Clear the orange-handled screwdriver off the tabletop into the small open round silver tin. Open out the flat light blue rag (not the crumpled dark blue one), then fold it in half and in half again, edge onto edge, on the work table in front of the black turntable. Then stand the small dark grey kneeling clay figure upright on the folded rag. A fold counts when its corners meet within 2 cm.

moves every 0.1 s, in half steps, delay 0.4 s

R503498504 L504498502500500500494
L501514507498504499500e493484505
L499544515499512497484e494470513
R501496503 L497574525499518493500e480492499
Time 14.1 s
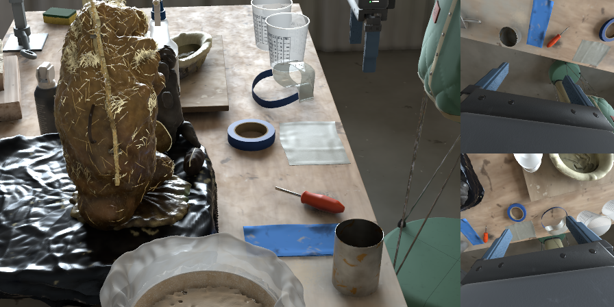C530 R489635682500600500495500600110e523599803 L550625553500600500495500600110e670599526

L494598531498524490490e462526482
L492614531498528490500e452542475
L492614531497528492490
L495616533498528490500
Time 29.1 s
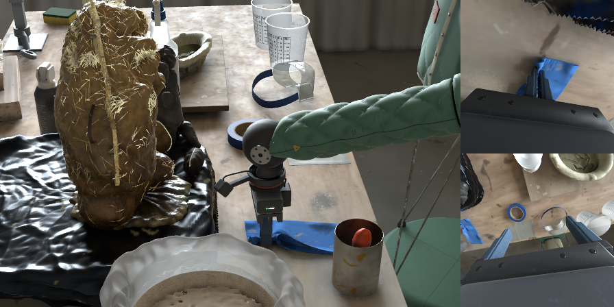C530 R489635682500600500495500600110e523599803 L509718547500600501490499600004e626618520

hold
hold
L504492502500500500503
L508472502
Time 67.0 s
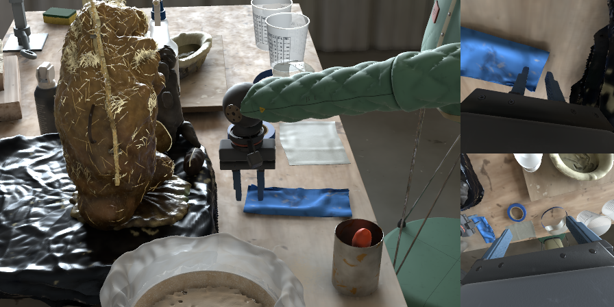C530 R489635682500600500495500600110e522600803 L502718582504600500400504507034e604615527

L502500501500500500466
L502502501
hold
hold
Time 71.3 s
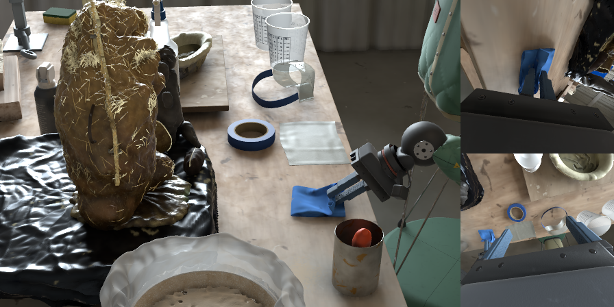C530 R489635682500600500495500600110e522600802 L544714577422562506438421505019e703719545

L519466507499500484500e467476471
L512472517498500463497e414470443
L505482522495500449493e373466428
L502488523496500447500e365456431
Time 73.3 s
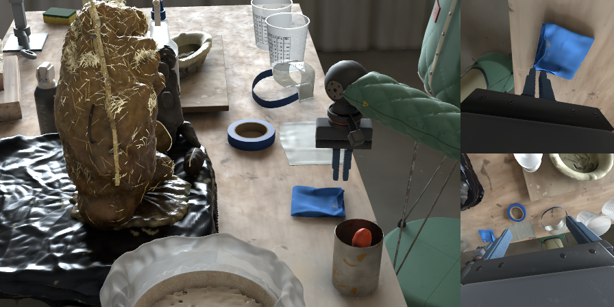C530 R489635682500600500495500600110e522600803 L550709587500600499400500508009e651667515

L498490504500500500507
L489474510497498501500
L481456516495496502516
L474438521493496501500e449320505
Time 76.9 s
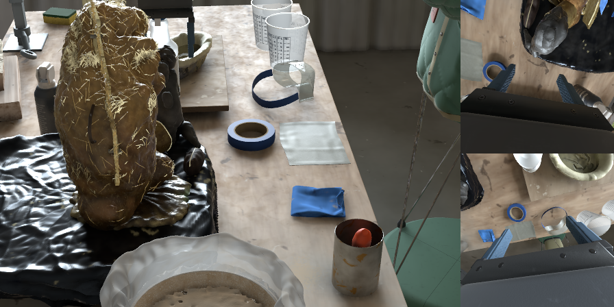C530 R489635682500600500495500600110e522600802 L460656618501597474400500495085e568581568

L504506473
L502502486
hold
hold
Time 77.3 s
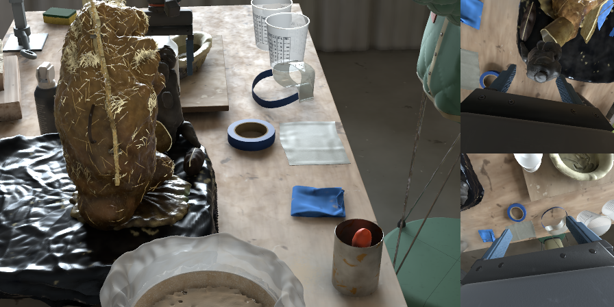C530 R489635682500600500495500600110e522600802 L461660608501597474400499495080e571584562

L503496504500500500460
L504496502500500500460
L502496501500500500460
L502496501500500500460
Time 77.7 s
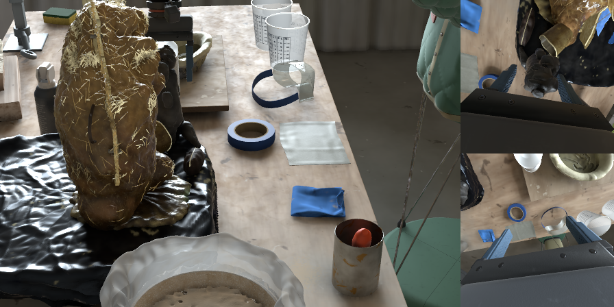C530 R489635682500600500495500600110e522600802 L460661606501597474400499495080e571585561

L503496504500500500490
L503496504500500500490
L503496504500500500490
hold
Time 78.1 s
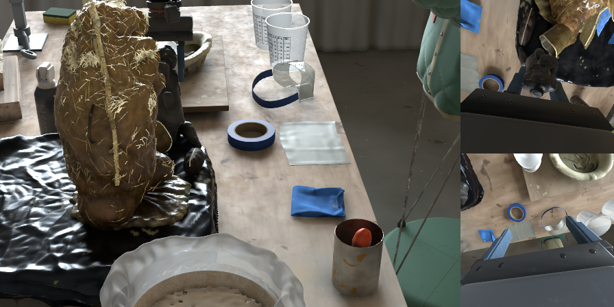C530 R489635682500600500495500600110e522600802 L461661606501597474400500495044e571585561

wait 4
L504474502
L508452502
L531448504
L562456505
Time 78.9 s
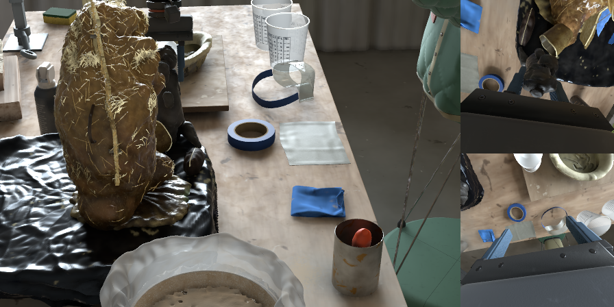C530 R489635682500600500495500600110e522600802 L461661606501597474400500495044e571585561

L585470503e539500470
L600482504e548508461
L604496496e551512458
L602500491e554516457
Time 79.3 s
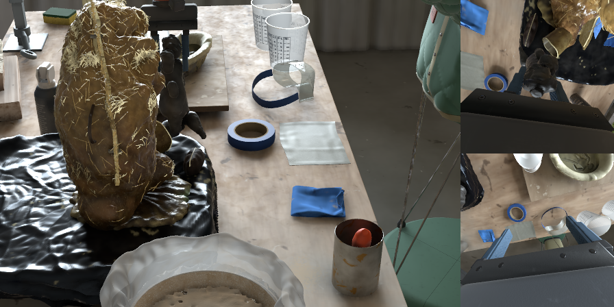C530 R489635682500600500495500600110e522600802 L467653606501597475400500495044e578581559

L600508481e558524452
L603514470e563536446
L600522457e568548442
L594528452e569556444
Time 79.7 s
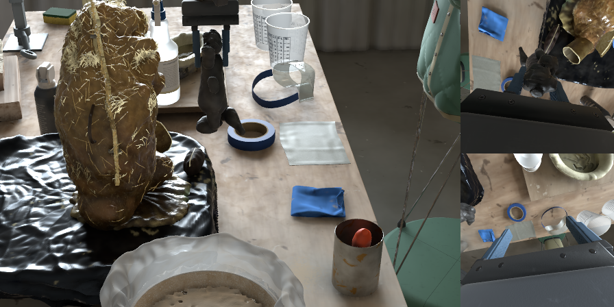C530 R490634682500600500495500600110e522600802 L489653605501597475400499495044e593583548

L592534446e571568443
L589534449e570576447
L579536456
L566540463
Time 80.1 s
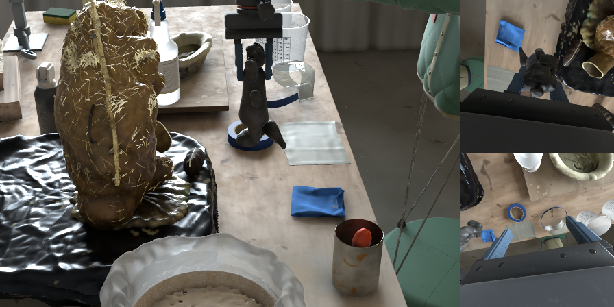C530 R490635682500600500495500600110e522600803 L510659595500597475400499495044e610593534

L549544472
L539550479
L529546485
L522540491
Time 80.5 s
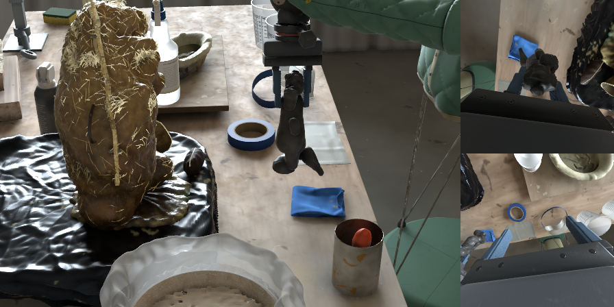C530 R490635682500600500495500600110e522600803 L526668585500597475400499495044e626610523

L515526496
L507514499e491508500
L504508502e488502501
L503510504e488498503
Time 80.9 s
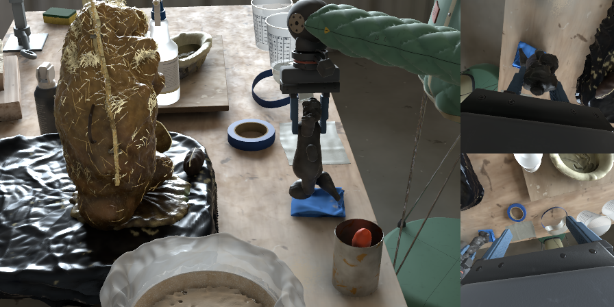C530 R489635682500600500495500600110e522600803 L532680581501597475400499495044e633622518

Le487492505
L502498501
hold
hold
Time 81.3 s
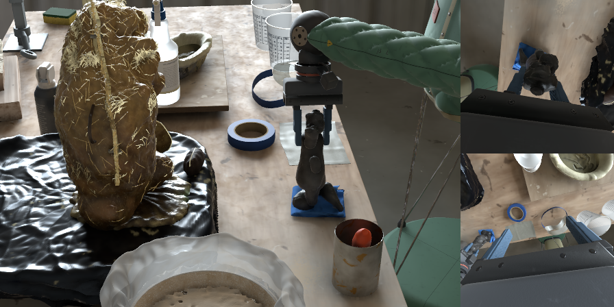C530 R489635682500600500495500600110e522600803 L533684580501597475400500495044e633624518

L502476501
L504456502500502500500
L505450503497514501500
L507460503497530501500
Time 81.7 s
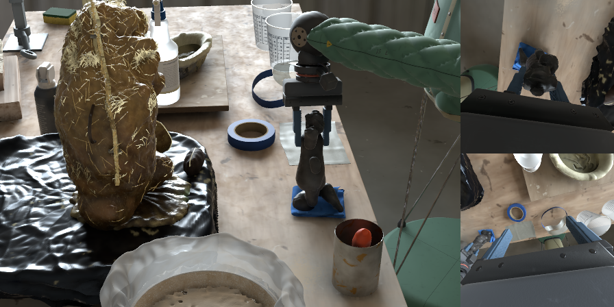C530 R489635682500600500495500600110e522600803 L533684580501597475400500495044e633624518

L507474503500546500500
L508484502500558500500
L508490502500562500500
L510492503500562500500
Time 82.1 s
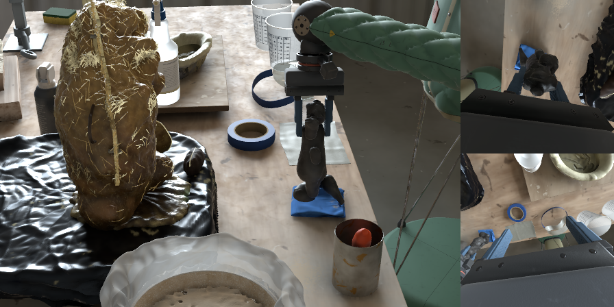C530 R489635682500600500495500600110e522600803 L534677580498597474400500507044e635624518

L512490503498564499500
L511490505498564499500
L509490504500562500500
L510492503500564500500
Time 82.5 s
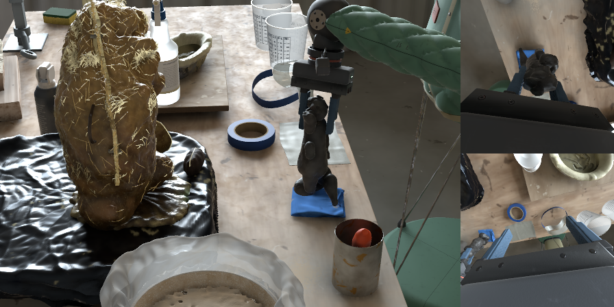C530 R489635682500600500495500600110e522600803 L535676580487597478413499550044e641635515

L510492503499564502500
L510492503499564502500
L512492503500564500500e517540501
L512492503500566500500
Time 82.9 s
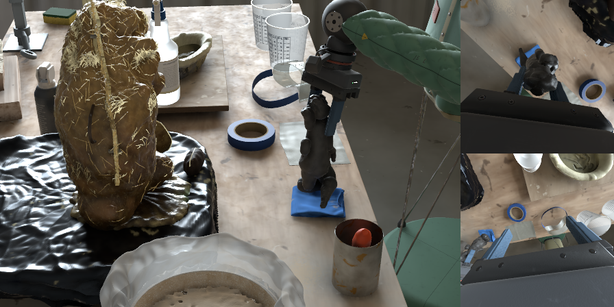C530 R489635682500600500495500600110e522600803 L537676581479597487447500585044e647649514

L512492503499564502500
L510492503499564502500
L510492503500564500500
L510494503500562500500
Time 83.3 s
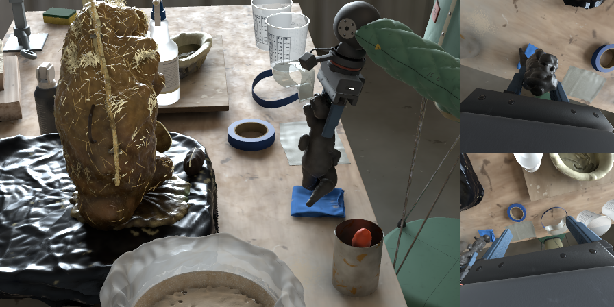C530 R489635682500600500495500600110e522600803 L539676581475597499493499600044e652661514

L510494503499562502500
L510494503499562502500
L510492503499564502500e501488498
L510492503499564502500
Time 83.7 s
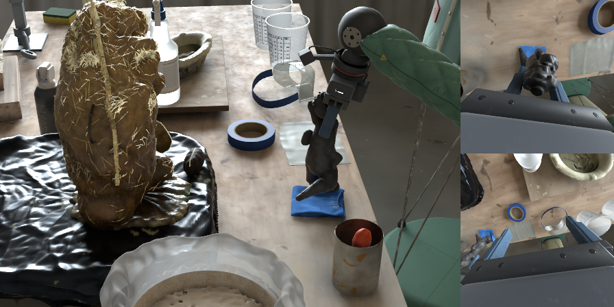C530 R489635682500600500495500600110e522600803 L540676581477597512541499591044e654668515

L510494503499564502500
L510496503499562502500
L508494502500554500500
L508494502500542500500
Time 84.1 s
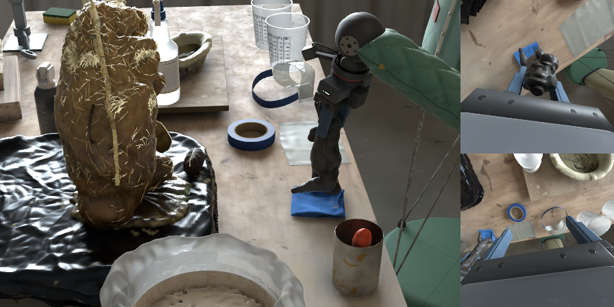C530 R489635682500600500495500600110e522600803 L542676581485597521578499562044e654669515

L506492501499524502500
hold
hold
hold
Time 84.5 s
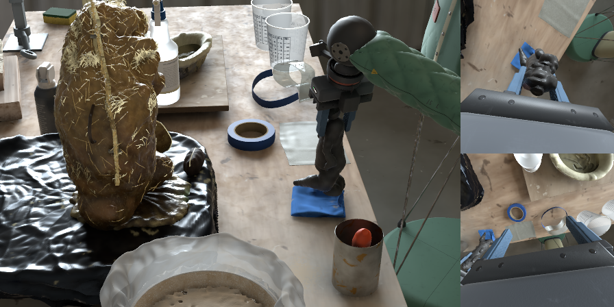C530 R489635682500600500495500600110e522600803 L543677581494597525597499525044e653666515

L499510502
L496526503
L499524502
L502512501
